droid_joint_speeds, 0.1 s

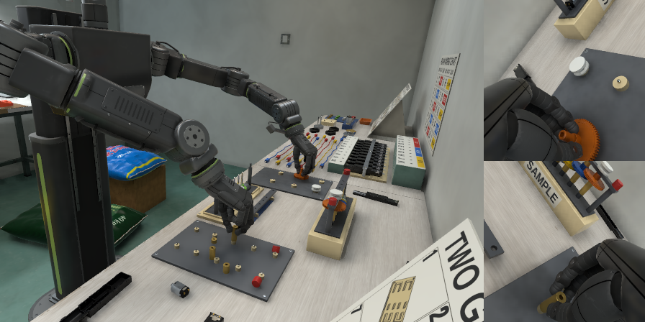R joints 97 42 -122 94 -120 34 -127, 592 -174 43, 0 0 -100, 94 35 0, 5, tips 13 31 105, 20 49 105, 6 47 105, -8 34 52, -18 33 47. L joints 70 52 -85 85 67 -43 20, 615 258 31, 0 0 -100, -94 33 0, 6, tips 13 -30 105, 20 -49 105, 5 -47 106, -8 -34 52, -18 -33 47. Torso joints 660. Base. Camera 829 -677 377, -39 86 -33, 90 43 6

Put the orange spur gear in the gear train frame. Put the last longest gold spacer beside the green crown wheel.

[0.01, 0.00, 0.00, 0.01, 0.01, 0.01, 0.00, 1.00, 0.000, 0.000, 0.000, 0.000, 0.000, 0.000, 0.000, 0.000, 0.000, 0.000, 0.000, 0.000, 0.000, 0.000, 0.000, 0.01, 0.00, 0.01, 0.02, 0.00, -0.02, 0.01, 1.00, 0.000, 0.000, 0.000, 0.000, 0.000, 0.000, 0.000, 0.000, 0.000, 0.000, 0.000, 0.000, 0.000, 0.000, 0.000, 0.000, 0.000, 0.000, 0.00]
